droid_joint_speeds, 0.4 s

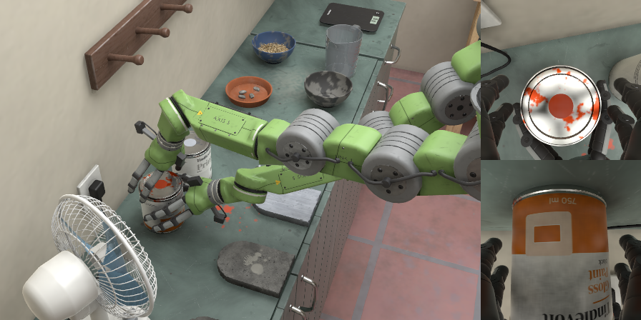R joints -27 35 3 38 118 29 146, 762 50 61, 88 6 -47, -7 100 0, 126, tips 18 -74 147, 18 74 147, -18 74 147, -18 -74 147. L joints -12 60 8 18 22 -76 111, 779 48 138, 36 -8 -93, -22 -98 0, 117, tips 18 67 147, 18 -66 147, -18 -66 147, -18 66 147. Torso joints 777. Camera 197 976 1133, 28 -70 -66, -93 -36 0

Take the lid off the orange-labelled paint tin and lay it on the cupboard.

[0.00, 0.00, 0.00, 0.00, 0.00, 0.00, 0.00, 0.05, 0.000, 0.020, 0.000, 0.000, -0.020, 0.000, 0.000, -0.020, 0.000, 0.000, 0.020, 0.000, 0.00, 0.00, 0.00, 0.00, 0.00, 0.00, 0.00, 0.18, 0.000, -0.026, -0.001, 0.000, 0.021, 0.000, 0.000, 0.021, 0.000, 0.000, -0.021, 0.000, 0.000]
